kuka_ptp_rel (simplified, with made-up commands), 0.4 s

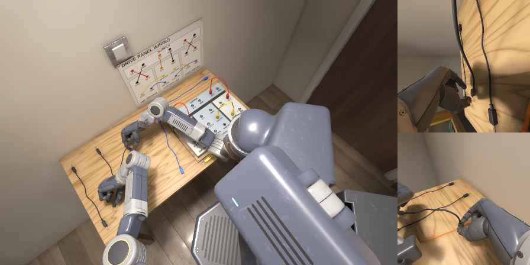R joints 47 26 -28 86 50 -76 0, 543 -258 49, 3 57 -82, 100 -6 0, 1, tips 15 36 125, 16 59 125, 7 45 63, -10 43 56, -22 42 51. L joints -21 72 -95 47 32 -96 61, 551 -32 36, 0 65 -76, -100 0 0, 10, tips 15 -29 124, 16 -65 126, 6 -44 74, -10 -40 66, -22 -39 60. Torso joints 553. Base. Camera 154 71 957, 11 -44 -89, -98 -18 -3

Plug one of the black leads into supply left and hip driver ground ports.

R: GRIP(0.0)
L: PTP_REL {A1 -1.22, A2 -2.08, A3 -0.13, A4 -2.90, A5 -0.98, A6 2.24, A7 0.69}
L: GRIP(3.6)
L: SET_thumb({thumb_x -0.1, thumb_y -4.2, thumb_z 0.0})
L: SET_index({index_x 0.1, index_y 6.4, index_z 0.1})
